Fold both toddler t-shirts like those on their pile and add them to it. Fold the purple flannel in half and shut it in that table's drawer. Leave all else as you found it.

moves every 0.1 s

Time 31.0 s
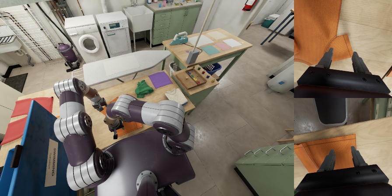C557 R447701306500600500409500458050e483585293 L404700348500600500409500458060e420584313

R515490538500500500500
R516491541
R516492543 L501498499
R514493542
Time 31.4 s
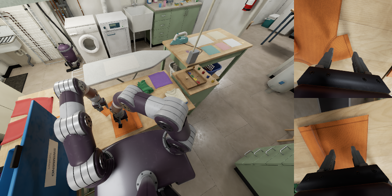C557 R453698322500600499409500458050e487583303 L404699348500600500409500458060e420584312

R512495539501500500503
R510497537
R508499536501500500495
R506501538
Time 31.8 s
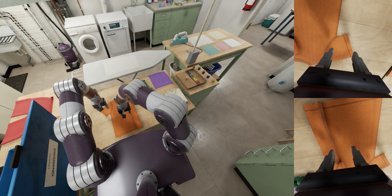C557 R456697338500600500409499458053e490584312 L404699348500600500409500458060e420584312

R505502539501500500494
R505503538
R504503537
R504503532
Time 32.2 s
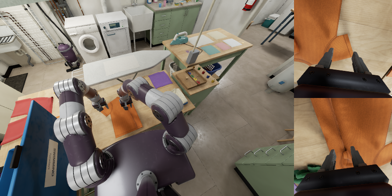C557 R458698354500600500410500457047e492590320 L404699348500600500409500458060e420584312

R503502528
R502501521
R502500513500500500503
hold
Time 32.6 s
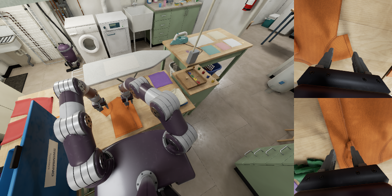C557 R458699364500600499410500457050e493595325 L404699348500600500409500458060e420584312

R501498501501500500494
R501499499
hold
hold
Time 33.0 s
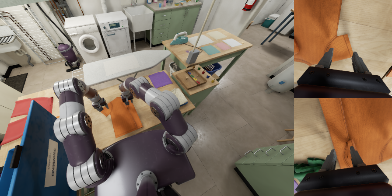C557 R458699364500600500410500457044e493595325 L404699348500600500409500458060e420584312

hold
R503501502500500500489
R505503506500500500478
R508506511
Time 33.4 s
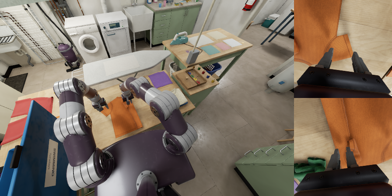C557 R459700366500600500410500457022e493596326 L404699348500600500409500458060e420584312

R510508513500500500489
R509509512
R506509509
R503508505
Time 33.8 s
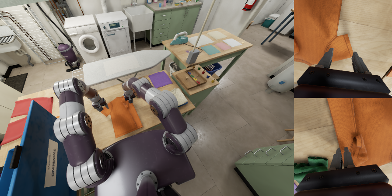C557 R462704371500600500410500457011e494600329 L404699348500600500409500458060e419584312

R501507501500500500497
R499506499
R498506498
R497504499
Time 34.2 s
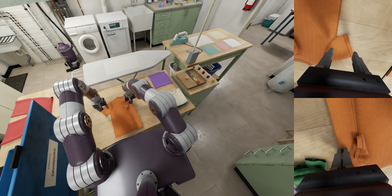C557 R461707371500600499410500457007e494603330 L404699348500600500409500458060e420584312

R497503498
R495501497
R492500496
R487499495
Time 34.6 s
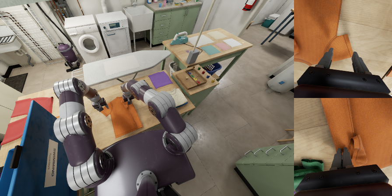C557 R458708370500600500410500457007e492605329 L404699348500600500409500458060e419584312

R484499493
R482499492
R479499491501500501497
R479500489
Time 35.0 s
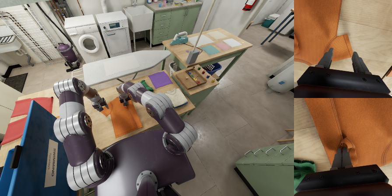C557 R450708366500600500410500457002e488607327 L404699348500600500409500458060e420584312

R479500490
R481500490500500500506
R483499491
R487499492
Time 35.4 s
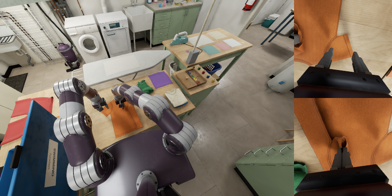C557 R442708363501600500410501457005e484610324 L404699348500600500409500458060e420584312

R491498492500500501505
R495495489
R499492486500500500505
R502488483500500500500
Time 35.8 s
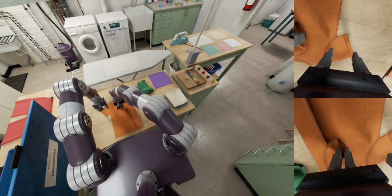C557 R440706358500600500410500457015e482608322 L404699348500600500409500458060e420584312

R503486481500500500505
R503487483
R503490487
R503494494
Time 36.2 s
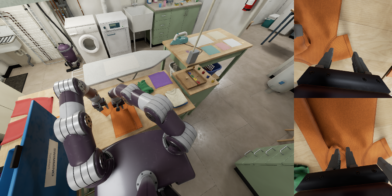C557 R441702352500600501410500457020e483600318 L404699348500600500409500458060e420584312

R502497498
hold
hold
R501499495500500500503 L501499499500497500503
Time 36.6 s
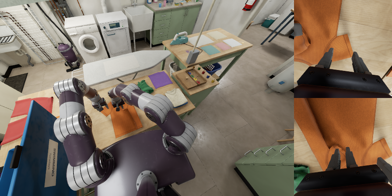C557 R441702352500600500410500457020e483599318 L404699348500600500410500457062e420584312

R501499489500500500506 L500499498500494500497
R501498481 L498500497500492500500
R501498474500500500503 L497500497500492500497
R501498467 L497500496500492500500
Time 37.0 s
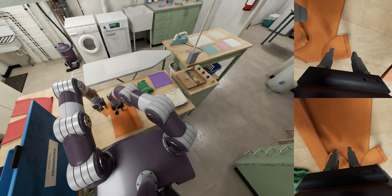C557 R441701344500600501409501458029e482596315 L403700347501600500415500448055e419584312

R501498462500500500504 L496501496500492501500
R501498459 L495501496500492501500
R501498457499500500503 L495501496501492500497
R501498458 L496501496501492500500
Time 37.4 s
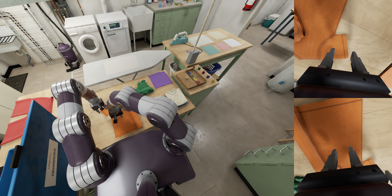C557 R441701327500600501409500458036e481591306 L401701346500600500422500438052e417584311

R501497459499500500504 L497502497500492500500
R500497463 L498502498500492500500
R500498467 L499502499500492500497
R500501470 L500502499500493501507
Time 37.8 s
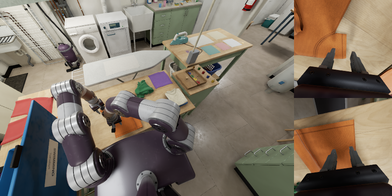C557 R442700312500600500409501458040e480587297 L400702345500600500429500429049e416585311

R499503473 L501502499500494501500
R498504474 L501503499500495500500
R499506475500500500504 L501504499500495500500
R499507477 L501505499500495500500
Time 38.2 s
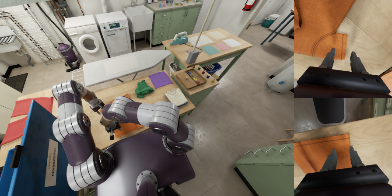C557 R441703302501600501409501458044e478587291 L400704345500600500435500424049e416587312

R499508479499500501505 L501505500500495500497
R499509484 L501505500500495500500
R500509489500500500500 L502505499500495500500
R500509494 L502507499
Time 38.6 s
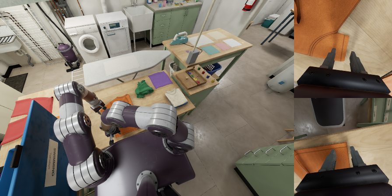C557 R440707296500600500409501458045e476590288 L400707345500600499441500419046e416589312

R501508498 L501508499
R501509500 L501509499
R501509500 L501509499501499501500
R501507499 L501507500
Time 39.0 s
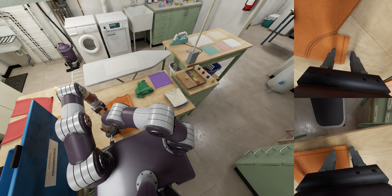C557 R440711296501600500409501458045e475593287 L400711345500600500441500419046e415593313

R501504499 L501505500500500500500
R501502500
hold
hold
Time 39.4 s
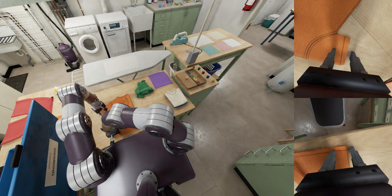C557 R440711296501600500409501458045e475594288 L399711346500600500441500419046e415594314

R502501500500500501494 L502501500500500500494
R504501501500500501487 L503501502500500500487
R505502501 L503501502
R505502501500500500494 L503501502500500501494
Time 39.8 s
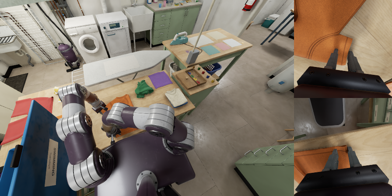C557 R441711297500600500409500458026e475594288 L400711346500600500441501419026e415594314

R505501501 L504501502
R505502501500500500493 L504501502499500500493
R505502501 L504501502
R506501501500500500494 L503501502500500500494
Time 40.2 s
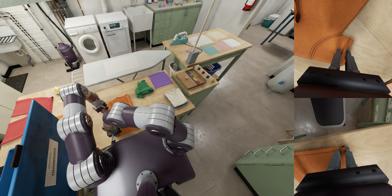C557 R442711297500600501409500458013e476594289 L401711348500600500441500419013e416594315

R506501501 L503501502
R506502501500500500495 L503501502500500500495
R506502501 L503501503
R506501501500500500495 L503501502500500500495
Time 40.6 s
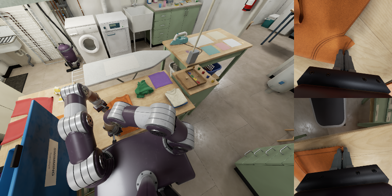C557 R443711298500600500409500458003e476593289 L402711349500600500441500419004e417595315

R506501501 L504501502
R505502501 L504501502
R505502501
hold
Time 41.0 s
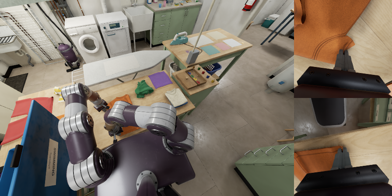C557 R444711298500600500409500458003e477593290 L402711350500600500441500419004e418595315

hold
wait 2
R504497500 L504492501499501500500
R505492500 L507482502499502500500
R505487501 L510473504500503500500
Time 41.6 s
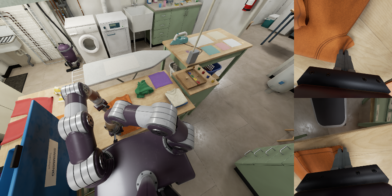C557 R445710298500600500409500458003e478591289 L404708350500600500440500420004e419592315

R505484501 L511469503500503500500
R505487501499500501500 L511471504501504501500
R504491501498500503500 L512477504502506502500
R504493501498500504500 L512482504502507503500
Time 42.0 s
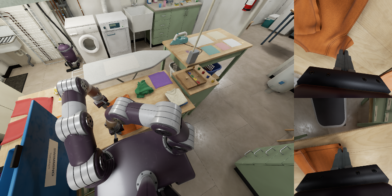C557 R447705299498600499409498458003e480586290 L408697352499600502435501424004e423583313

R504494502499500503500 L512484504502507503500
R505495501499500503500 L513485505503507503500
R506495501498500504500 L514487506503508503500
R507495501497499505500 L517488506502511504500
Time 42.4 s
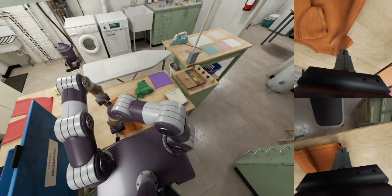C557 R448703300493600497410492458003e483584291 L413691354495600506428500431004e428577312

R508494502497500507500 L519489507501513505500
R509495503497500507500 L521490508501514506500
R509495504497500507500 L522491508501515506500
R509496504496500507500 L523493509501515505500
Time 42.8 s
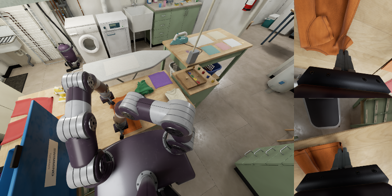C557 R451701301483598492411482458003e491583293 L421687358488599509416495446004e435574312

R509497503496500508500 L523495509501515505500
R509499503497500509500e524506501 L523499509501514505500
R508500503497500510500e523508502 L523501509501513506500e510502501
R509501502496500509500e521509503 L522504509500512506500e519507506
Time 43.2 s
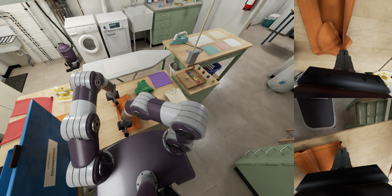C557 R454700303472595487414469460003e501584294 L430686362483598513407489464004e443573313

R508501502495499509500e516506507 L522506509500512506500e519509507
R508502503495500510500e509504511 L521509509500513506500e518512506
R507502503496500510500e506504512 L519509508501512506500e517512505
R506502502497500509500e505504512 L516511506500509506500e516513505
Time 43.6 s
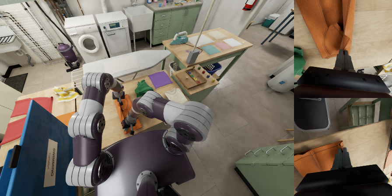C557 R457700304459589481419455463003e505586297 L438690366477596516404480481004e450578316

R506502501497500508500e504506512 L515514505500506505500e516516506
R506503501496500508500e504508513 L514518505500505505500
R506504502496500508500e505510513 L514519505500505506500e508513502
R506505502497500508500e505511512 L513520505500505506500e509512503
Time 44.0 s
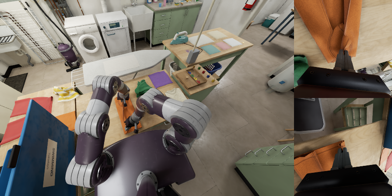C557 R460701305449583476425444465003e507589303 L444696368471594517405472488004e457585318

R505504501497500508500e505511512 L511518505500504507500e515523507
R504504500497500508500e504511511 L508515503499504507500e513521503
R503502500497500507500 L505509501500504506500
R501500499498500505500 L503503501
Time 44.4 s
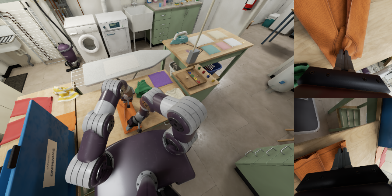C557 R461703306441576472432434468003e509593307 L447702370463591519407464494004e462592320

hold
L500499499500501501500
hold
hold
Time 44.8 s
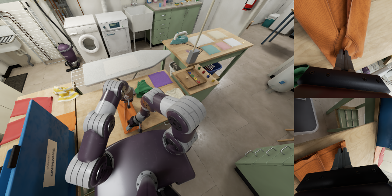C557 R461703306439574472433433469003e509594307 L447703370462591519407462495004e463593320

hold
hold
R499499499 L499500499
L498500498
R499499499
